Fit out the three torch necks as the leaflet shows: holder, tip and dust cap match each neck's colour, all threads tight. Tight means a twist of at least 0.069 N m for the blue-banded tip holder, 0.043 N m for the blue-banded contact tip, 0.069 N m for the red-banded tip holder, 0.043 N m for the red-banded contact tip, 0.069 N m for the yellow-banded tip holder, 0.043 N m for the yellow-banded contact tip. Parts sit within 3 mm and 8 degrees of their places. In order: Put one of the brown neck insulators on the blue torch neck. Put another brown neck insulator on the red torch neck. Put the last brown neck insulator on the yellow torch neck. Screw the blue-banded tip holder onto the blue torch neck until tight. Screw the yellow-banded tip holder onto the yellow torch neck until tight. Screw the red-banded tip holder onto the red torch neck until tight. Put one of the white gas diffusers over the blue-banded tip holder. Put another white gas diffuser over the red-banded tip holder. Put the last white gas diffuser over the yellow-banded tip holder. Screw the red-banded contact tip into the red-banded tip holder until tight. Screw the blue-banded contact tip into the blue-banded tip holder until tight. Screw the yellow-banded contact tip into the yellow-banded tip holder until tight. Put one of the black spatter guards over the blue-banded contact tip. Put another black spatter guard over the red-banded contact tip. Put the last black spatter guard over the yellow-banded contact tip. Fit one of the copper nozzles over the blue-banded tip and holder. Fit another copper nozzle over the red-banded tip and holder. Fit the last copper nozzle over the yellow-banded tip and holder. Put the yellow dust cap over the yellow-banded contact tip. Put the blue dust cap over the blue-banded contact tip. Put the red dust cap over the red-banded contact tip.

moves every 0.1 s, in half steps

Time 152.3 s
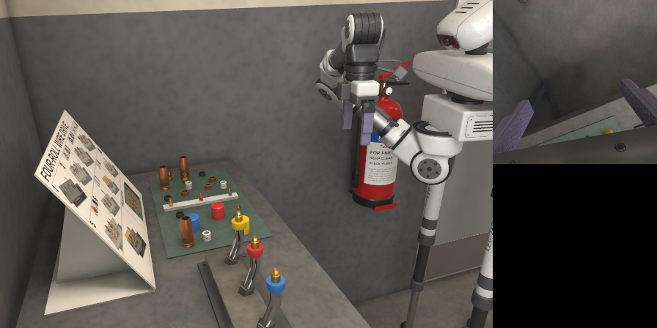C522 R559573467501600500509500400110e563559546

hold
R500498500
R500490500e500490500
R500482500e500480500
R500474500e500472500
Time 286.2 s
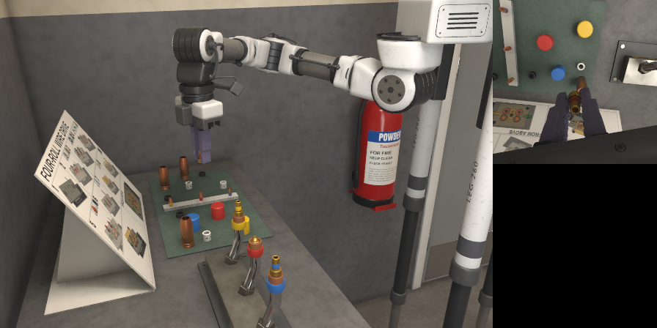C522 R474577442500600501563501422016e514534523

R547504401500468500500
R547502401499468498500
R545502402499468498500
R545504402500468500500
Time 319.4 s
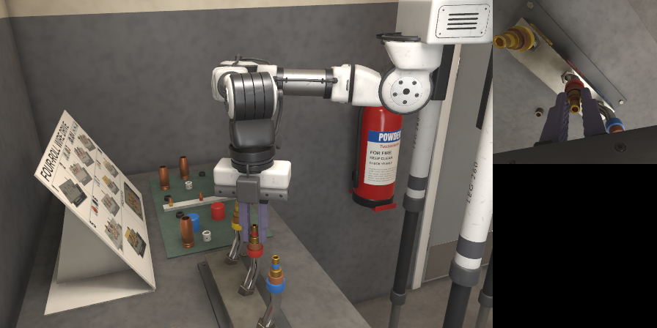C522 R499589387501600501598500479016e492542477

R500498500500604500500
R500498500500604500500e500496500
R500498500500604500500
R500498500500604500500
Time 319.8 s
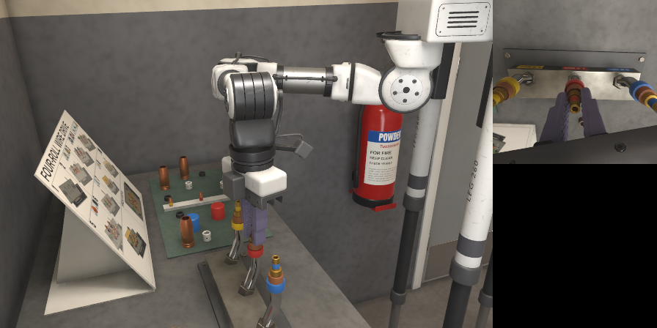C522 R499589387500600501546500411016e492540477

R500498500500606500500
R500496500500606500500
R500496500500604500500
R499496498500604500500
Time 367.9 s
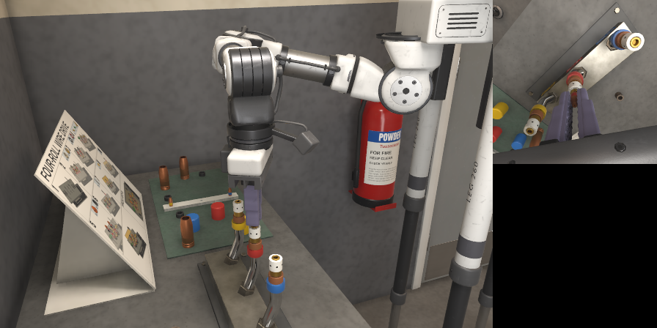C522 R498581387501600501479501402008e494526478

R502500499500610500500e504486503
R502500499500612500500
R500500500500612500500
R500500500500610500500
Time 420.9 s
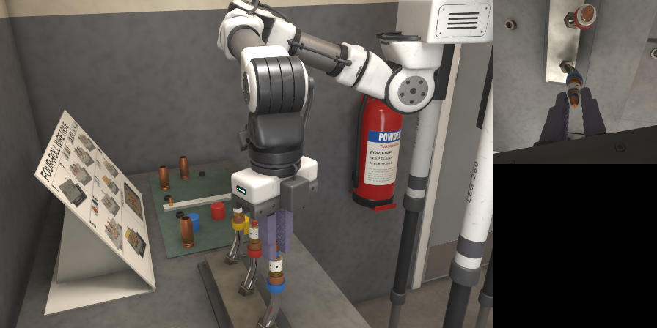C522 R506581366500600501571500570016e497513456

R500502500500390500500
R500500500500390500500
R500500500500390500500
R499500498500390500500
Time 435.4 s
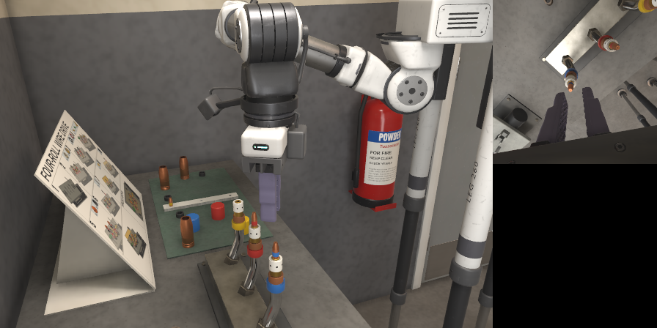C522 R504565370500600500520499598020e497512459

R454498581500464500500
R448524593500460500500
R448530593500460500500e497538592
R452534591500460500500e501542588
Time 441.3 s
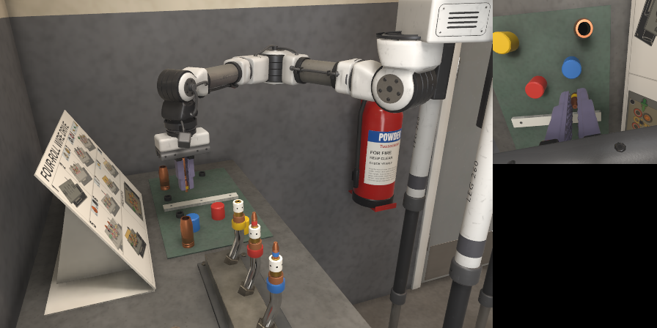C522 R462596452500600501413500451008e516542526

R554456422501444497500
R554456422501444497500
R552456423499444498500
R553456425499444498500
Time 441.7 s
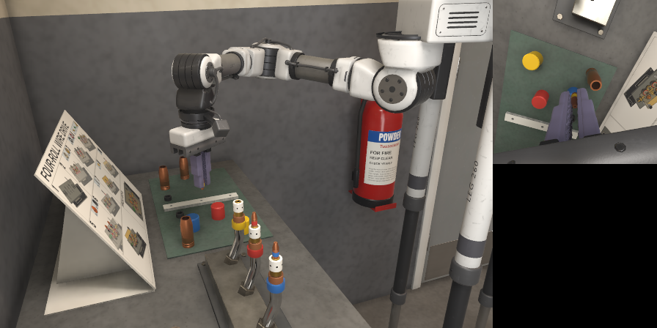C522 R474586435501600501441501420008e510537519

R552456423500444500500
R554458422500444500500e467490449
R554462422499444498500e468494445
R552468423499444498500
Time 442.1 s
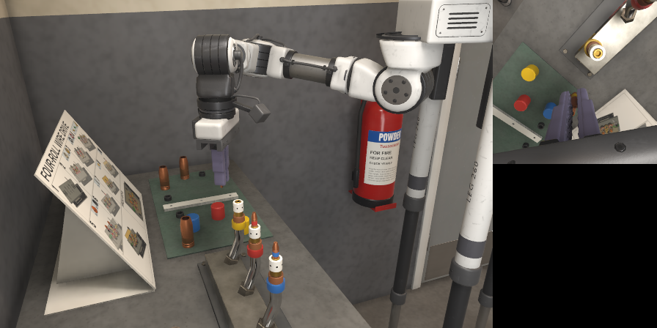C522 R484579420501600501474501403008e503533508

R548478429500446500500
R534500449500456500500
R520520471500468500500
R508518489499482498500
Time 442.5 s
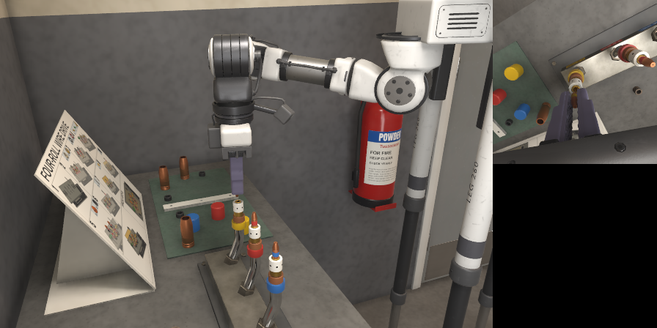C522 R492578409500600501509501400008e499533498

hold
R500500500
hold
hold
R500502500
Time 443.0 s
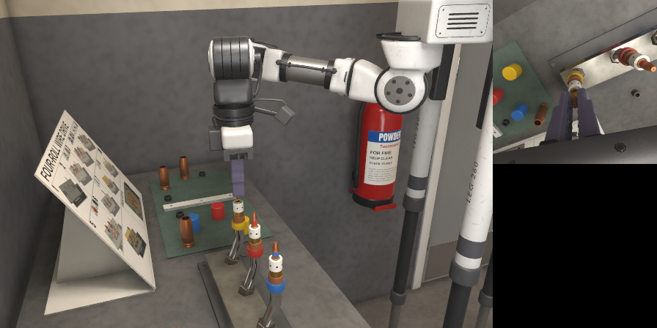C522 R492579409501600501510501401008e498534498

R500506500
R498508501
R498508501
R500506500
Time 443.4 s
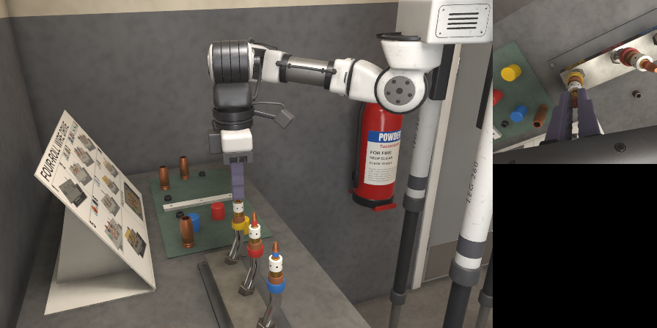C522 R492580409501600501510501401008e498535498

R500506500
hold
hold
R500504500500546500500
R500504500501594502500
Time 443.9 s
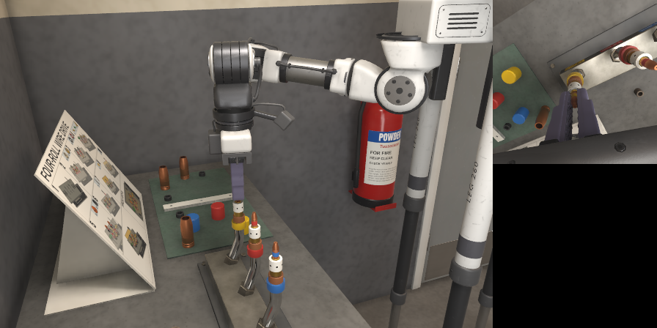C522 R492580409501600501506501400008e499534498

R500504500501612502500
R500504500500612500500
R500504500500612500500
R500504500500612500500
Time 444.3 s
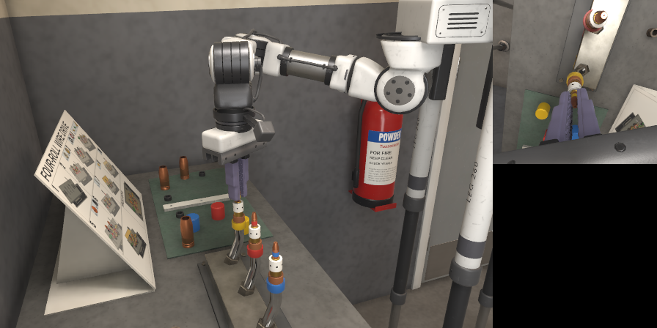C522 R492580409500600501432501427008e500529499

R501504502500612500500
R501504502500612500500
R501504502500612500500
R501504502502612499500
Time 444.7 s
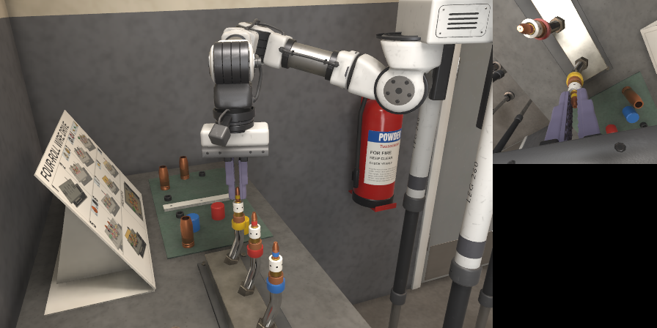C522 R492580409500600500401500512008e501523499

R501504502502614499500
R503504501500614500500
R503504501500612500500
R503504501502612499500e502492499
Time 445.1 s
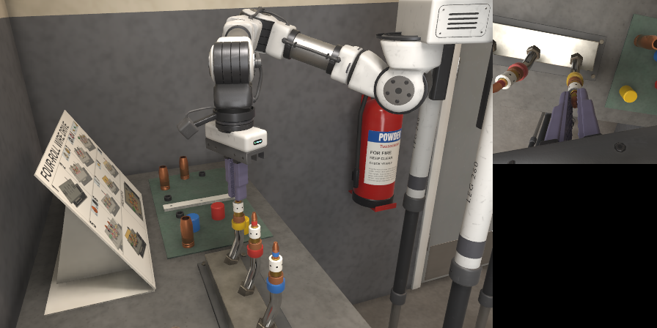C522 R491580409500600500442500582008e503515498

R503504501502612499500e496506497
R503504501499612498500
R503504501499612498500e498506501
R503504501502612499500e497506499
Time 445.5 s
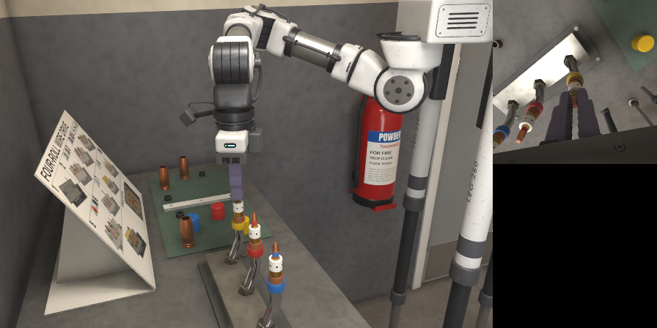C522 R491580409500600500522500598008e503516499

R503504501502612499500e501496497
R503504501500614500500e498506501
R502504499500614500500
R502504499499604498510
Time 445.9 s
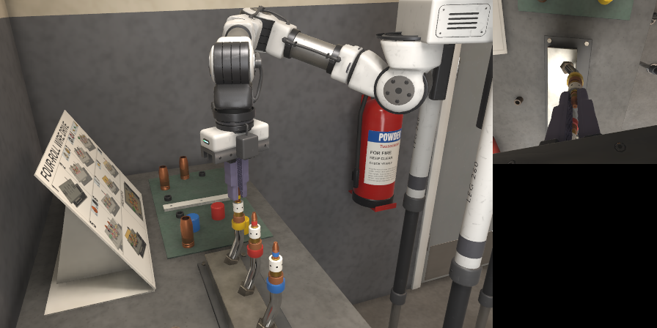C522 R491580409500600501587500549008e503515498

R502504499499566498508
hold
hold
hold
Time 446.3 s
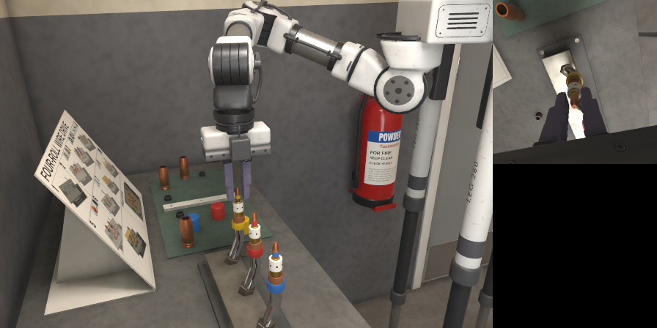C522 R492581409500600501597499522016e504512498

hold
R500500500500502500500
R500500500
hold
hold
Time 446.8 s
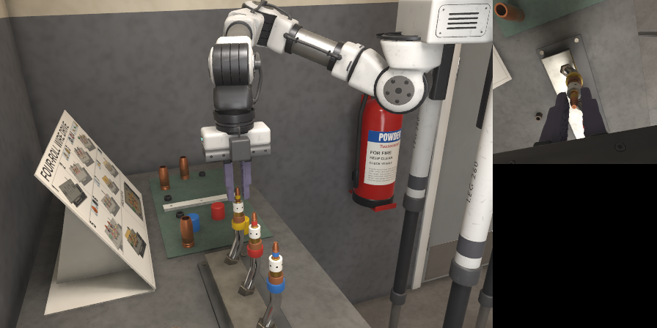C522 R492581409501600501598499522016e504512498

R500500500500454500500e493522503
R500500500500408500500
R500500500500390500500
R500500500500388500500
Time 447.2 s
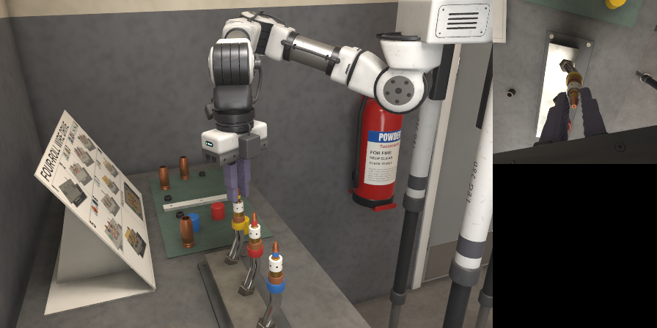C522 R492581409501600501565499576016e502518499

R500500500500388500500
R500500500500390500500e490538502
R500500500500390500500
R500500500500390500500
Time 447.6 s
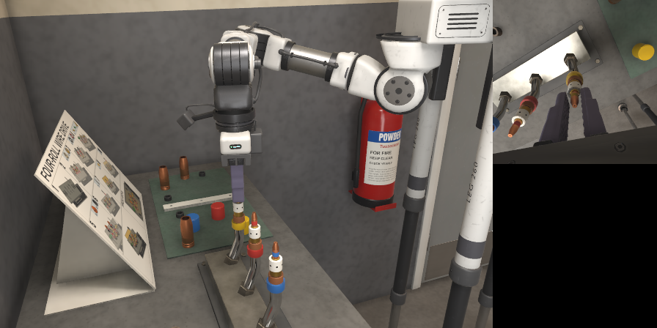C522 R492581409501600501487499599016e500525499

R500500500500390500500
R500500500500390500500
R500500500500390500500
R500500500500388500500e494528496
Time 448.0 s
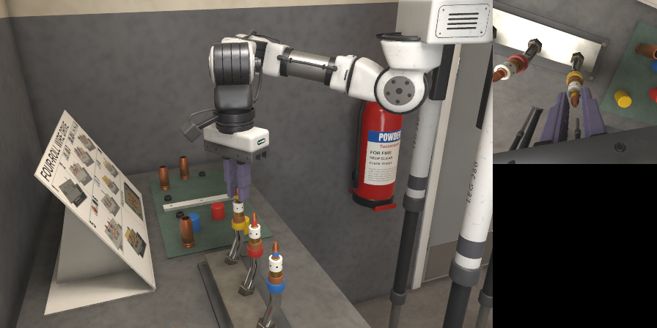C522 R492581409501600501418500558016e499530499

R500502500500388500500
R499500498500390500500
R500500500500390500500
R500500500500390500500
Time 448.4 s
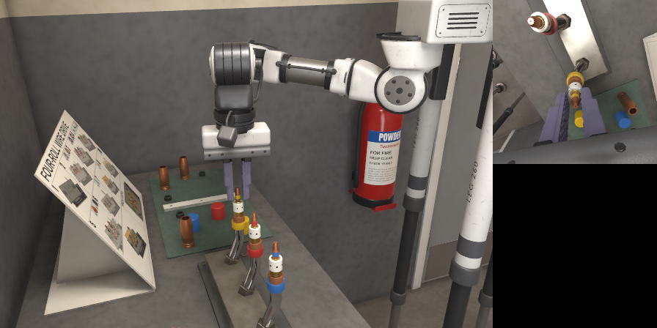C522 R492581409500600501402500478016e498535498

R500500500500390500500e500502500
R500500500500388500500e502492504
R500500500500388500500
R500500500500390500500
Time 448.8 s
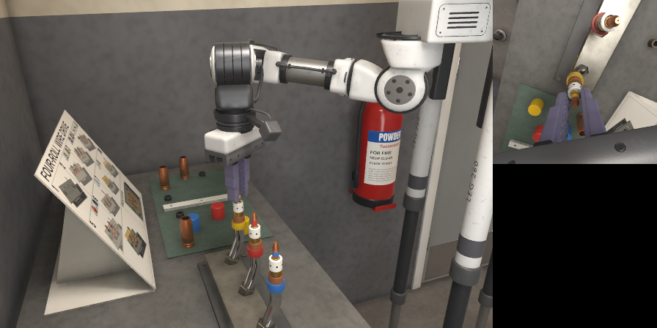C522 R492581409500600501451501413016e498535498

R500500500500390500500
R500500500502390499500e502484499
R500500500502390499500
R500500500500388500500
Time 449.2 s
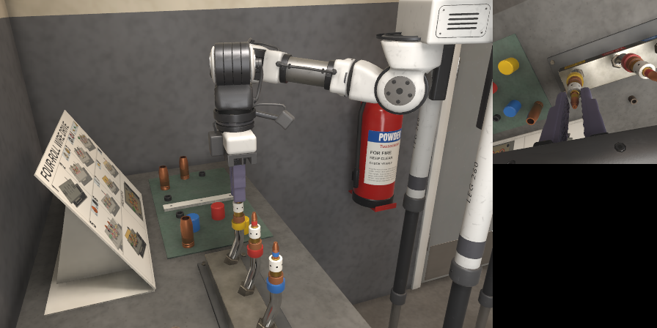C522 R492581409500600501531501405016e498535498

R500500500499388498500
R500500500500390500500
R500500500500390500500
R500500500500396500500
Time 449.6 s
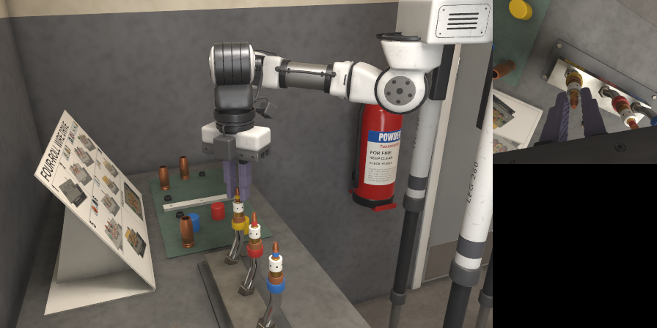C522 R492581409501600501586500449016e498539498

R498500501500436500500
R500500500500478500500
R500500500
R500500500500500500493
hold
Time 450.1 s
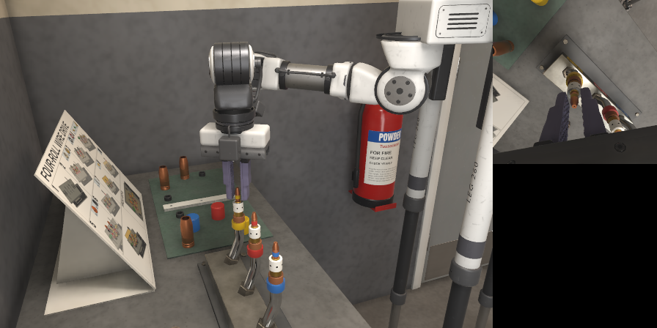C522 R492581409501600501597499476016e498540498

hold
R500500500500500500495
R500500500500500500497
hold
R500500500500500500497
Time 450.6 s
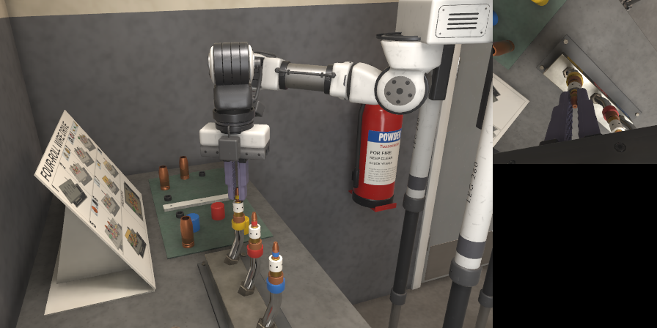C522 R492581409501600501597499476008e498540498

R500500500500500500497
R500500500500500500497
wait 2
R500500500500546500500
R500500500500592500500
R500500500500610500500
